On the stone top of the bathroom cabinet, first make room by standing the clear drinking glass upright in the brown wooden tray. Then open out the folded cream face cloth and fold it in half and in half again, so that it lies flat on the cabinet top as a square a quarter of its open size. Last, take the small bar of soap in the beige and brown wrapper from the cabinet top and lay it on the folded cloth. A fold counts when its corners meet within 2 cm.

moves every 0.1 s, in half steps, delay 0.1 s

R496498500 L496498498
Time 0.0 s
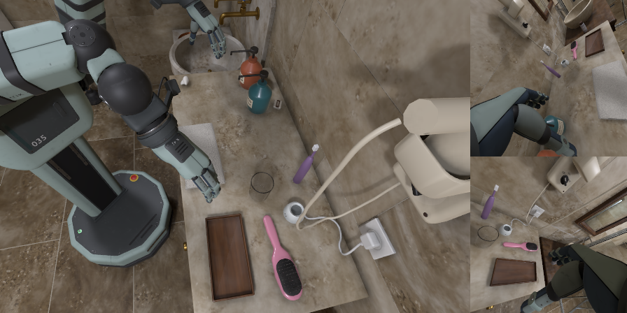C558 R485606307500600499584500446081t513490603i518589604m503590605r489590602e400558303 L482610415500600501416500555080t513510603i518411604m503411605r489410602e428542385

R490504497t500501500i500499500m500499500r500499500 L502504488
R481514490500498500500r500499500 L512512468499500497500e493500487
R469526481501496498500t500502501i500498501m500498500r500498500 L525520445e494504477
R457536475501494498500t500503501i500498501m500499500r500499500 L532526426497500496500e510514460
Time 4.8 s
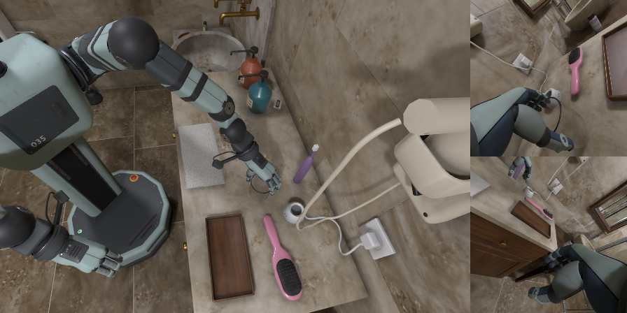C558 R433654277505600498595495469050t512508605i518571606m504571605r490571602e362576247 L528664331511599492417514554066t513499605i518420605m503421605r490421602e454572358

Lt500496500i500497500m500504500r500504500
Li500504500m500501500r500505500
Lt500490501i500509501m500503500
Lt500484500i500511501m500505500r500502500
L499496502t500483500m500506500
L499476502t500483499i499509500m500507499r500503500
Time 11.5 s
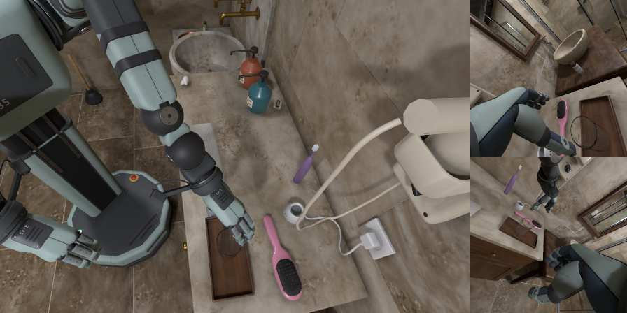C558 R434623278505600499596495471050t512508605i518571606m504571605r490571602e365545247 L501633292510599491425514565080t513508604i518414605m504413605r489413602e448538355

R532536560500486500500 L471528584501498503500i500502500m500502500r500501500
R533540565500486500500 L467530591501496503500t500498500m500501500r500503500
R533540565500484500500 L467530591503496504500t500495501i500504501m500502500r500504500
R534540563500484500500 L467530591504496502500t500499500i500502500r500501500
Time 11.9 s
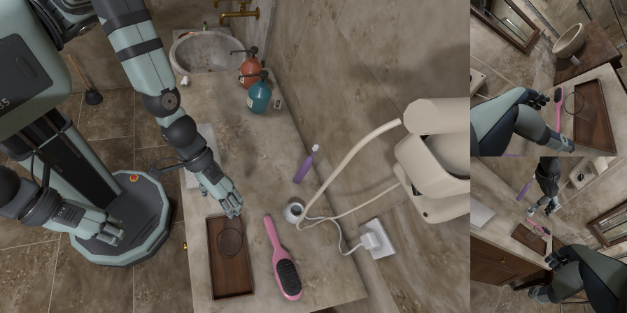C558 R441631291505600499598495481050t512508605i518571606m504571605r490571602e382547252 L495639310509599492423512563076t513504605i518416605m504415605r489416602e450534360

R534542563500484500500e571534528 L466532590504496502500t500497500i500504500m500505500r500502500
R533542565498484499500e566540528 L467532589501496503500m500505500r500504500
R533540562498484499500 L467532589501496503500t500497500i500504500m500505500
R533540565500482500500 L466534590503496504500t500499500i500501500m500501500r500504500
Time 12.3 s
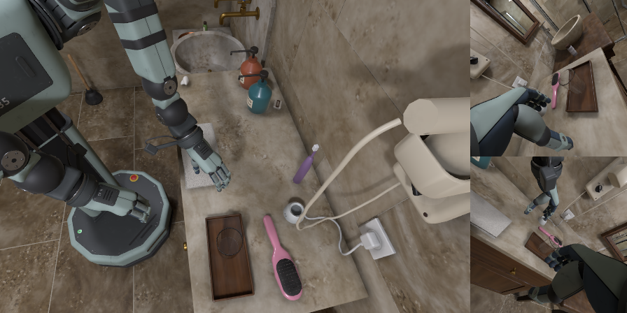C558 R449641304504600499600496493050t512508605i518571606m504571605r490571602e396555259 L488646330508600494421510561067t513501605i518421605m504420605r489420602e454534366

R534540563500484500500 L466532590503496504500t500496500i500502500m500501500r500504500
R533542562500484500500 L464534590504492502500t500501500i500501500m500501500r500501500
R533542562500484500500 L464534590502490501500t500498500i500504500m500505500r500503500
R533540562500484500500 L463536587501488503500t500500499i500501500m500501500
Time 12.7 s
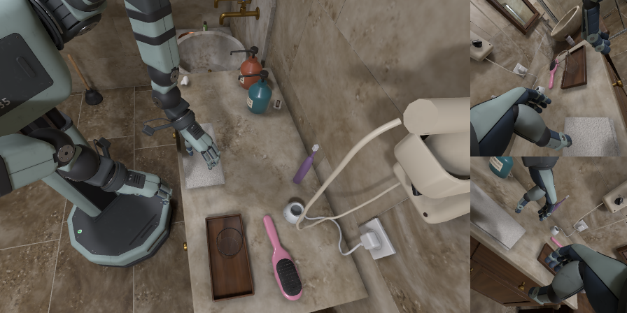C558 R457650318504600500600496506050t512508605i518571606m504571605r490571602e407562268 L481654349506600496418507557064t513499605i518423605m504421605r489423602e463539374

R533540562500482500500e535546537 L461536586501488503500t500494500i500502500m500501500r500504500
R531538557501484498500 L463534582502488501500t499500500i500502500m500502500r500502500
R527536551501486498500 L466532577502488501500t500498500i500503500m500505500r500502500
R520532543500488500500 L468530569504490502500t500497500i500503500m500505500r500502500
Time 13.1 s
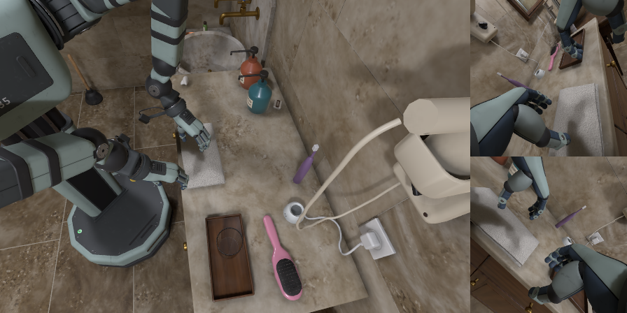C558 R465659331504600500598496518050t513508605i518571606m504571605r490571602e414571277 L473661367505600497413506549058t513496605i518426605m504424605r489427602e476553397

R513526532 L471526559502492501500t500496500m499500500e516594642
R508522523501498498500 L472524553502494501500t500490500i500505500m500502500e503592610
R510524519501498498500 L473524551502494501500t500499500i500501500e499594561
R513530518 L470526548500494500500t500498500i500502500e496602537
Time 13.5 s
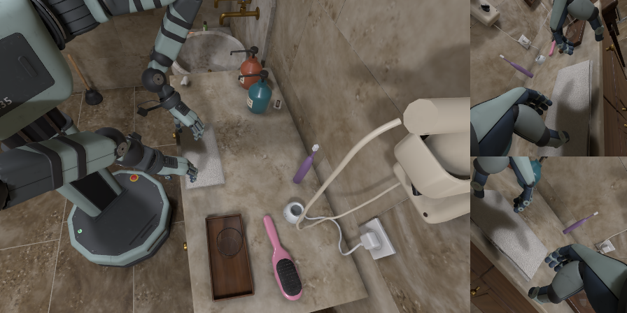C558 R468665338504600500597496522050t512508605i518571606m504571605r490571602e417576282 L468667380503600498410503544048t513490605i518430605m503428605r489428602e477573420

R512536520 L468528548t500503500i500499500m500501500e475596568
R511532522 L472526544501498498500e455570589
R508524520 L476522537e454542578
R502514510 L483512520
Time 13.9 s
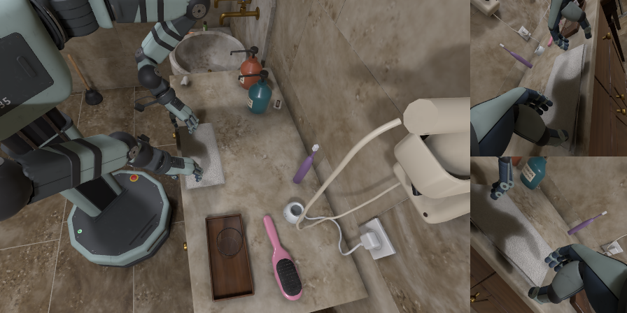C558 R471672343503600500597497522050t513508605i518571606m504571605r490571602e419583287 L462673389503600499409503541049t513492605i518430605m504429605r489428602e470589437

hold
hold
hold
hold
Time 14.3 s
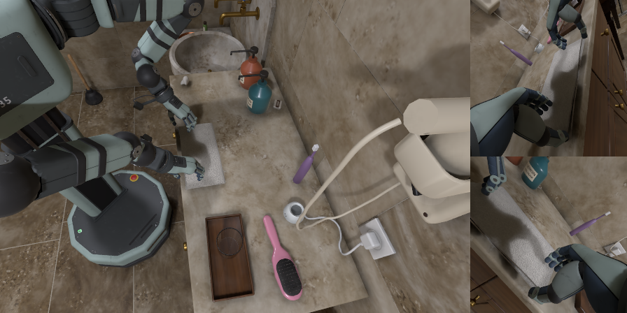C558 R472674343504600501597496522050t512508605i518571606m504571605r490571602e419583288 L461674391503600498409503542050t513492605i518430605m504429605r489428602e469590438

R496498503
L494498499
R495498502 L492498498
hold
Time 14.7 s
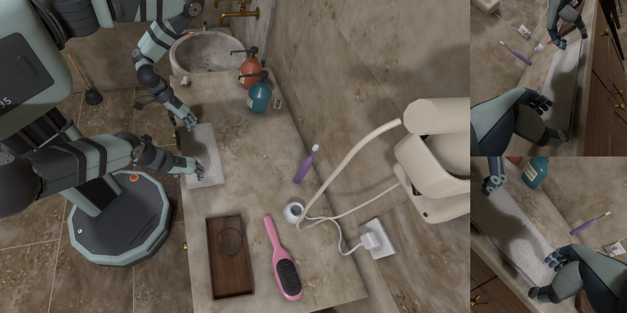C558 R472674343504600500597496522050t512508605i518571606m504571605r490571602e419583288 L461674391503600498409504542050t513492605i518430605m504429605r489428602e469590438

hold
hold
R498504499 L493504496501498498500
R501512498 L489514494
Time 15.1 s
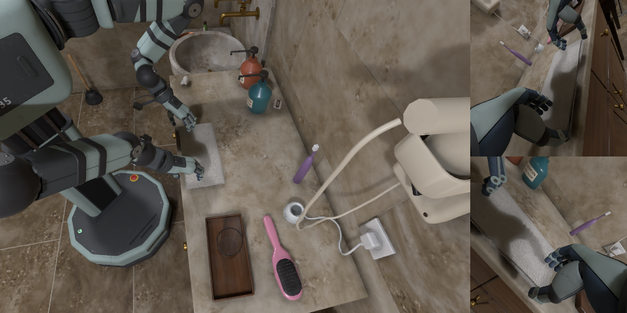C558 R472674343504600500597496522050t512508605i518571606m504571605r490571602e419583288 L460674391503600498409504542050t513492605i518430605m504429605r489428602e468592438

R502518496500498500500 L488520496500498500500
R504520497 L489520494500498500500
R501516498 L491516495
R498508499 L492508498501498498500
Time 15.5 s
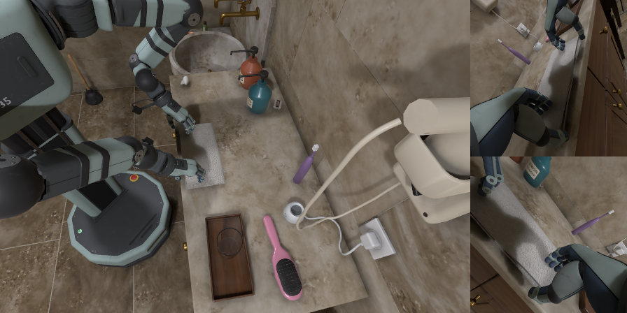C558 R473678343503600500597497523050t512508605i518571606m504571605r490571602e419586289 L459679390503600499408504540050t513492605i518429605m504429605r489428602e467598438

R498504499 L494504499
hold
R498502499
R498502499
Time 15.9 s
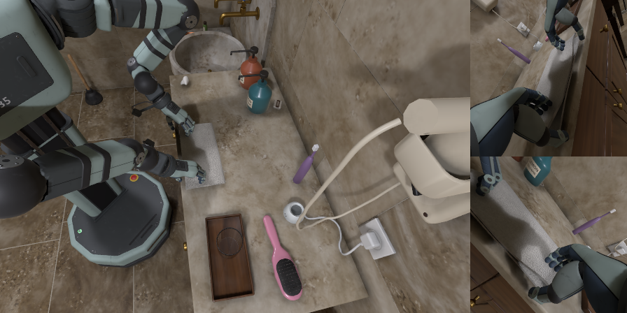C558 R473679343504600501597496523050t512508605i518571606m504571605r490571602e419587289 L459680390504600499408505539050t513492605i518429605m503429605r489428602e465600440

R497502496t500502500i500497500m500498500r500497500 L497500496t500498500i500503500m500503500r500503500
R499502493t500505500r500494500 L498500490t500496500m500501500r500506500
R502502488t500501500i500499500m500499500r500499500 L499500484t500499500i500501500m500501500r500501500
R504502480t500503500i500496500m500496500r500498500 L501500478t500497500i500503500m500503500r500502500
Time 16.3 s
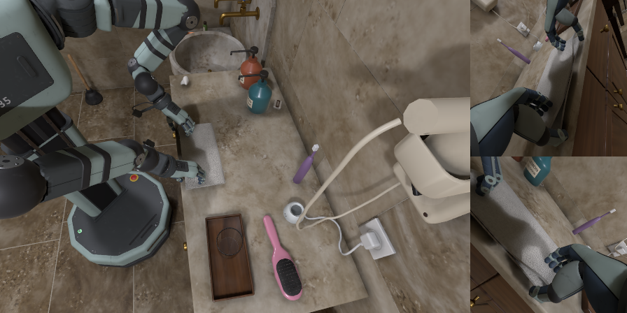C558 R473679342504600501597496523046t513511605i518569606m504569605r490567602e419587289 L459680388504600499408504539046t513490605i517431605m503431605r489432602e466600438

R504502475t500504500i500495500m500495500r500496500 L502500474t500496500i500505500m500505500r500504500
R505502473i500495500 L504500471i500505500
R504502475500502500500t500504500i500495500m499496501r500495500 L503500472502502501500t500496499i500505500m500504500r500505500
R504502475t500504500i500496500m499496501 L502500474t500496499m500504500r500504500
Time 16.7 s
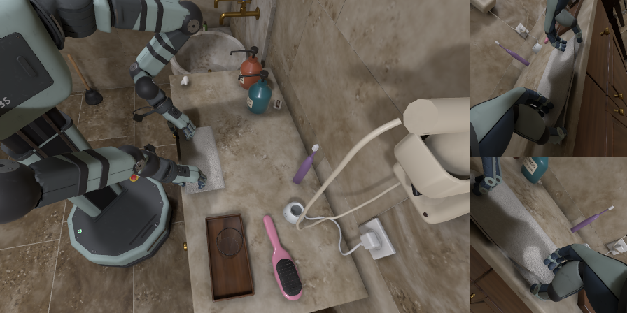C558 R475679338504600501597496523037t513514605i518564606m504564605r490563602e418586286 L461680383504600499408504540036t513486605i517437605m503437605r489436602e469601434

R504502475t500504500i500494500m500496500r500495500 L502500474500502500500t500496500i501504500m500504501r500505500
R502502474t500505500m500496500 L501500473t500496500m500504500
R499502472499502502500t500505500i500494500m500495500r500495500 L499500472i500504500m500504500r500505500
R496504473t500505500 L497500471t500496500m500503500
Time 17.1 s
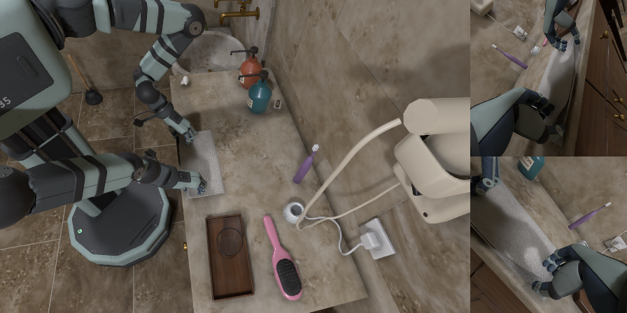C558 R476679333504600501597496522027t513519605i518559606m504559605r490558602e417585283 L462680378504600499409504540026t513481604i517443605m503442605r489442602e471601430

R494504472t500505500i500494500m500495500r500495500 L497500471t500496500i500503500m500504500r500505500
R490502472t500502499i500498499m499500500r500496500 L496500473500502500500t500496500i500503501m500503501
R488504471t500510497i499493498m500498499r500494500 L494500472t500496500m500503501r500504500
R490504472t501516495i499490497m500496499 L494500472t499496500i501503501m500503501r500503500
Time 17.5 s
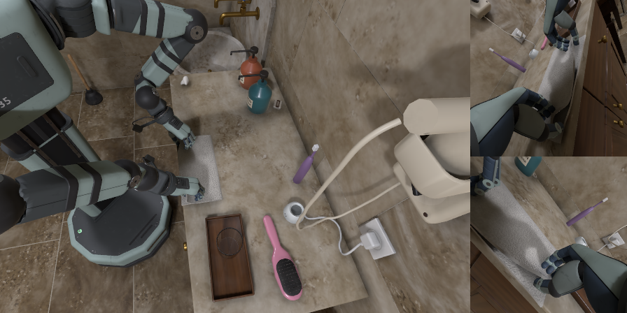C558 R474679328504600501597496522017t513525604i518554605m503555604r490553602e416584280 L462680372504600499409504541017t513477604i517448605m503447605r489447602e473602424

R490502472500502500500t502518494i499488497m500495499 L494500472t499496500i501504500m500505500r500505500
R492502473 L494500472t500496500
R494502477i500492498m500497500r500498500 L494500477t500495500i500504500m500505500r500506500
R496504482t501510497r500498500 L496500482500502500500t500495500i500503501m500504501r500506500
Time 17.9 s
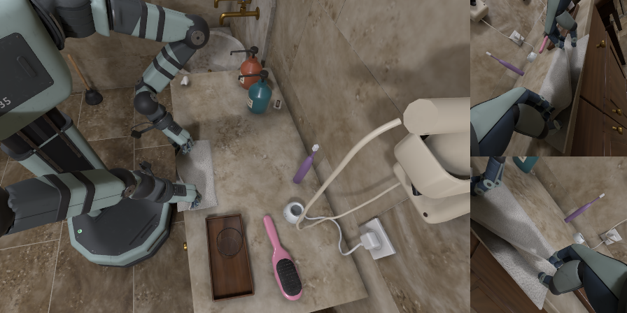C558 R474679323504600501598496521003t514534602i518549604m504550604r490549602e414583276 L462680366504600499409504541006t513473605i518454605m503453605r489452603e474603420

R496502486t501510496i500492497r500497500 L497502489t500495500i500503501m500504501r500506500
Rt501511496i499491497m500497499r500497500 L497500496t500494500i500504500m500504500r500506499
Rt501511496i499490497 Lt500492499i500504499m500505500r500507499
R497504496 Lt500497499i500504499m500506500
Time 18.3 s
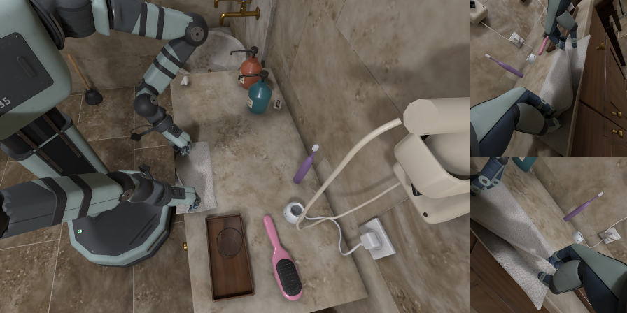C558 R473679322504600501598496521002t514535602i518549605m504548604r490546602e414583276 L463679365504600498409505541002t513472606i518457606m503457606r489459602e472603424

Rt501512495m500497499r500499500 Lt500487496i500505498m500503498
Rt501513495i499489496r500498500 Lt501479493i499510496m501505497
Lt502473490i498513495m501506496
Le491494525
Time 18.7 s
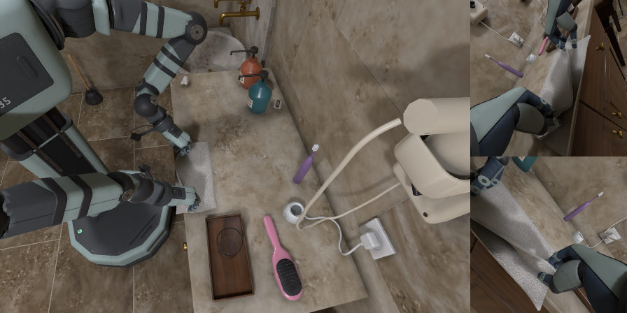C558 R473679322504600501598496521001t514535602i518549605m504547603r490545602e414583276 L463679365504600498409504542001t514471606i519458605m503458606r489462602e472603426

Lt501473489m501507496
Rm500497500 L495502502
Ri499488496
Rm500497499 Li494510495
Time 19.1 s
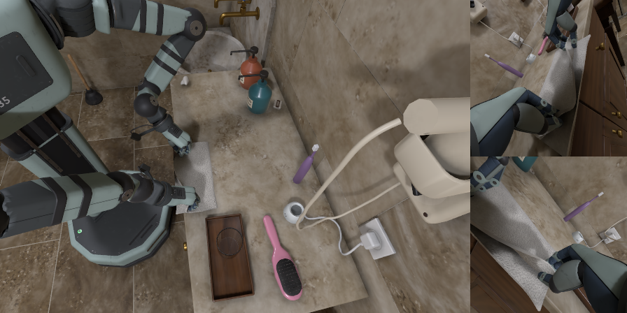C558 R473679322504600501598496521001t514535603i517549605m503547604r490544602e414583276 L463679365504600498409504542000t515472606i522460605m504459605r489461603e471602428

Rt501514495r500499500
R502496496t501514494m500497499 L500494500e486498531
R510486498t501515494i500488496r500499500 L506484501e469492567
R513480500m500496499 L508478502e461490574
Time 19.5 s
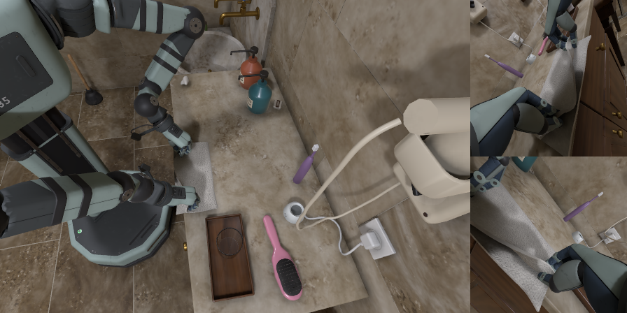C558 R474678322504600501598496521000t514535603i517549606m503547604r490543603e414582276 L464678364503600499409504542000t515472606i522460605m504459605r489461603e468602434

R510478503i499487495r500499500 L505478503e464492560
R507480504r500498500 L506480506501502498500e471496541
R508482502t502515493i499487495m501496498 L504482505e482506525
R509482500 L507484504e491512509
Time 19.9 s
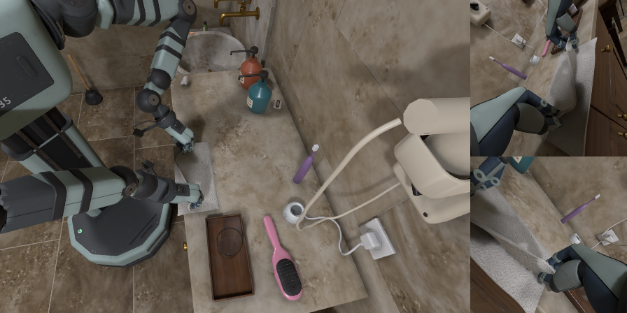C558 R477674323504600501598496521000t513535603i517548606m503546604r490542603e415580277 L465674365503600498409504542000t515472606i522460605m504459605r489461603e462601444

R509480500 L511482506e500518496
R511478501 L514478507e506518485
R506486501 L510484507501498498500e507512488
R500494500 Le505506496
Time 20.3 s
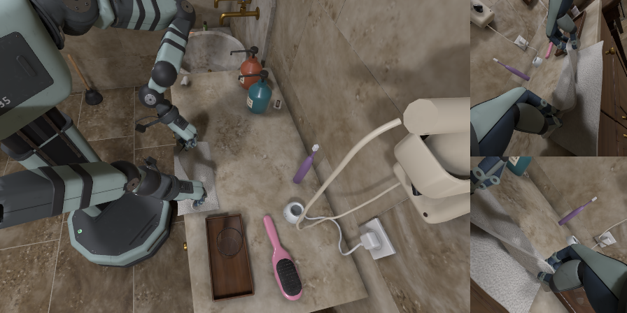C558 R479670323504600501598496521000t514535603i519548606m504546604r490541603e415577278 L468670366503600498409504542000t515472606i522460605m504459605r489461603e462604442

L499500502
hold
hold
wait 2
R497500496
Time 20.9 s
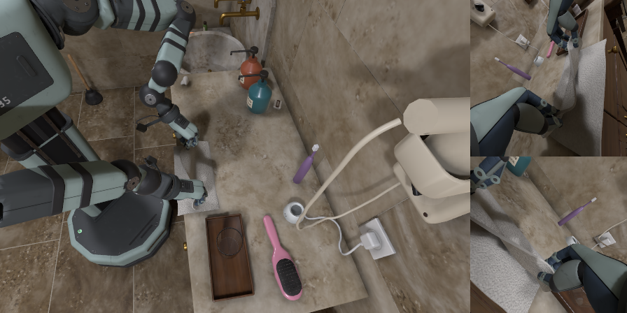C558 R479670323504600501598496521000t514535603i519548606m504546604r490541603e415577278 L468671366504600499409504541000t515472606i522460605m504459605r489461603e462604442

R498500495 L499498497
hold
hold
hold
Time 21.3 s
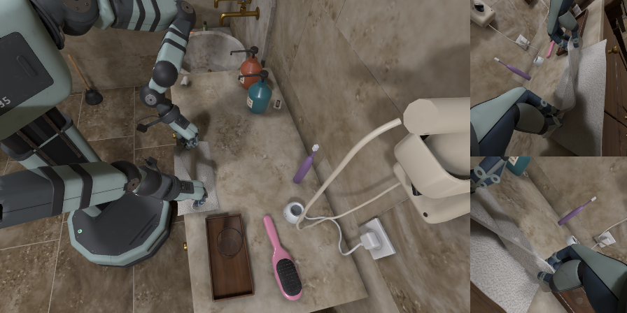C558 R479670323504600501598496521000t514535603i519548606m504546604r490541603e415577278 L469671366504600499409504542000t515472606i522460605m504459605r489461603e462604442

hold
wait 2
R515482501501500498500 L515482506499500497500
R533466506501500494500 L537462511498500495500
R551452511501502489500 L558448515497494494500
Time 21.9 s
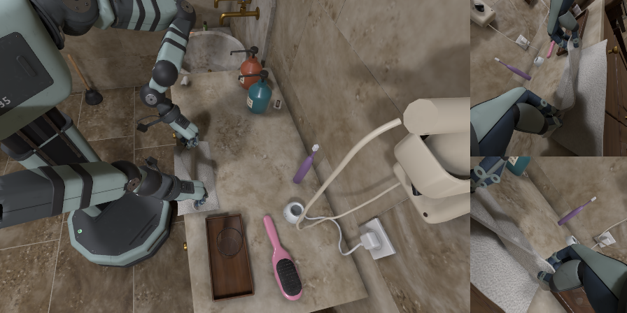C558 R482668323505600501598495521000t514535603i519548606m504546604r490541603e416576279 L471668367505600498409505541000t515472606i522460605m504459605r489461603e462600444

R563448513503502486500 L569448519497486494500
R570456512503500481500 L577466521498478495500
R569476514504500480500 L580490520500472496500
R569502514504500480500 L578516519499474497500
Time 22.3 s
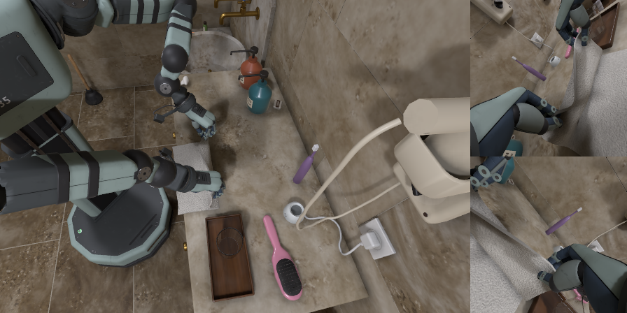C558 R496659326516599503597484520000t514535603i519548606m504546604r490541603e418576284 L487660370509600497405510530000t515472606i522460605m504459605r489461603e464596444

R566524512504500480500 L570536517500478500500
R553536510502500483500 L557542517501484498500
R543538509501500485500 L545542513501490498500e496518500
R531538505502500488500 L536540510e495516502
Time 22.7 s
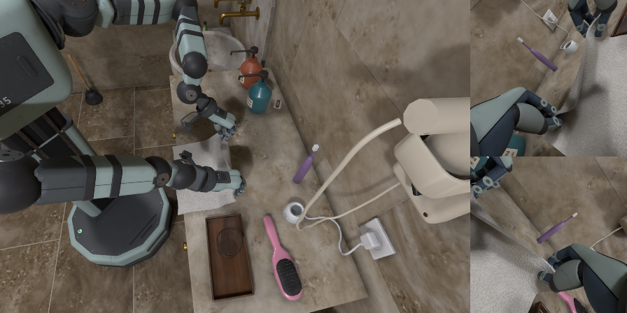C558 R510664329528596506594472520000t514535603i519548606m504546604r490541603e420589293 L502668373510599498402510516000t514472606i522460605m504459605r489461603e463598444

R523538503503500490500 L529538509e495514497
R519534503502500492500 L525536509
R512530502499500493500t500515494 L520534509
R506518501t500510496i498490496m500498499r500502500 L512520507t500479492i495507497m499503498r501498500
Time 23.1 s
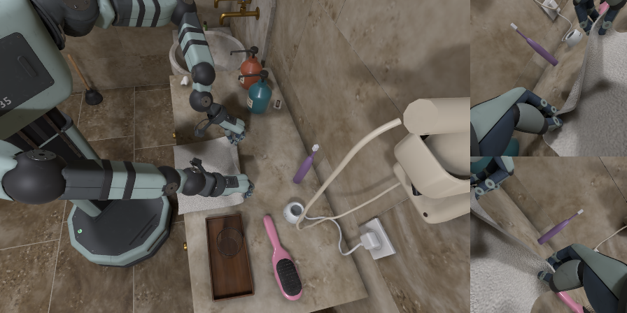C558 R517672330534594508592465519000t514535603i519548606m504546604r490541603e419601302 L509676375510599498402510515000t514472606i522460605m504459605r489461603e462600443

Rt499500500i498497498m500501500r500506500 Lt499490496i496498499m499497499r500493500
R496498495t498494501i499501499m500504500r500509500 L497500501t499498499i497491501m499492500r500493500
Rt498493502m500504501 L496500500t499500499i499490500m500493500r500492499
Rt498493502i500501500 Lt499502499i498493499m500494500
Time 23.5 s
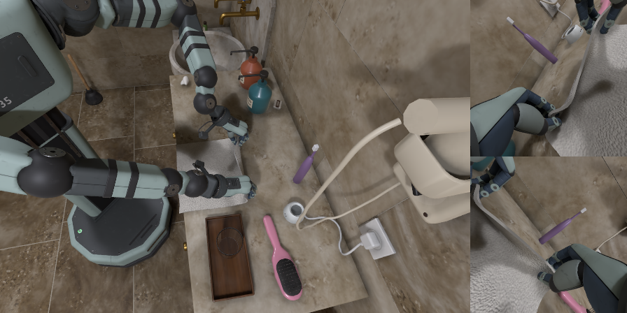C558 R518674330535593507591464519004t513532603i518549605m504549604r490548602e418603303 L511678375511599498402511515003t513470605i519453606m503453605r489454603e462601443

Rt499497501 Lm500498500
Lt500501500i499500500
Ri500501500m500501500r500501500 Lt500503500i500499500m500498500r500497500
R495496502t501496500i500504500m500504500r500504500 L498496499t500505500i500497500m500496500r500495500
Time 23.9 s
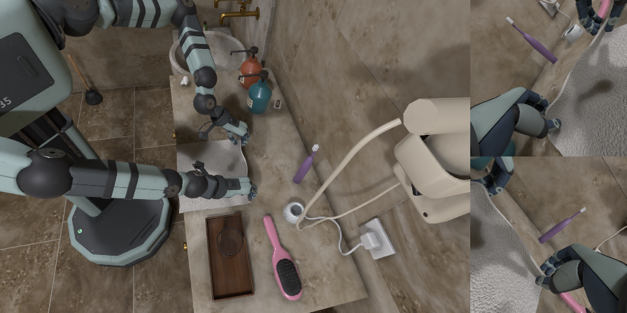C558 R518674330535593507591464519010t512528605i518550605m504551605r490551603e418603303 L511678375511599498402511515010t513472604i517449605m503449605r489450602e462601443

Rt501499500i500501500m500501500r500501500 Lt500502500i500499500m500498500r500497500
R498494499t500497500i500503500m500503500r500503500 L501494498t500504500i500496500m500496500r500495500
R498492499t500499500i500501500m500501500r500501500 L503492499i500498500m500498500r500497500
R497486501t500496500i500504500m500504500r500504500 L503486499t500506500i500495500m500495500r500495500
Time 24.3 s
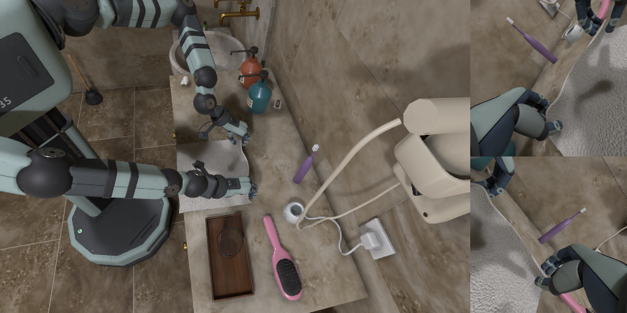C558 R518673330535593507591464519016t513525605i518553605m504554605r490554603e419603304 L511677375511599498402511515017t512476604i517445605m503445605r489445602e463600443

R498476499t500493500i500507500m500506500r500507500 L503478499500498500500t500505500i500495500m500495500r500495500
R498462499 L503460499
R495454497t500500499i500499500m500499500r500499500 L499446497500502500500t500501500i500499500m500499500r500499500
R472452492t500499500i500501500m500501500r500501500 L474444493500508496500t500504500i500497500m500497500r500497500
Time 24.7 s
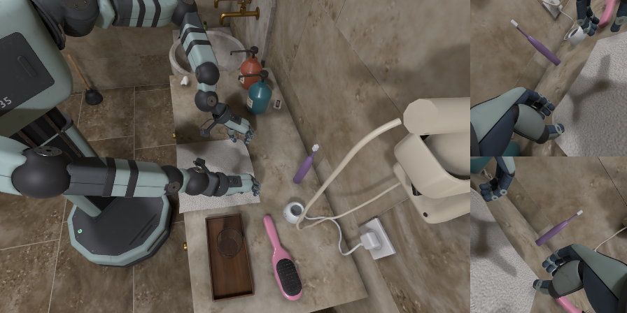C558 R518668331535593507591464519028t512519605i518559605m504559605r490560603e420596300 L512671375510599498402511514028t512481604i517440605m503440605r489439602e463598444

R446458487501500503500e497438428 L445454489499516493500t500502500i500498500m500498500r500498500
R424472485t500495500i500505500m500505500r500505500 L423472484498522490500t500505500i500495500m500495500r500495500
R417490486t500499500i500501500m500501500r500500499 L411490480498524487500t500502500i500498500m500498500r500499500
R431502489t500497500i500503500m500503500r500503500 L422502486497520489500t500504500i500496500m500496500r500496500
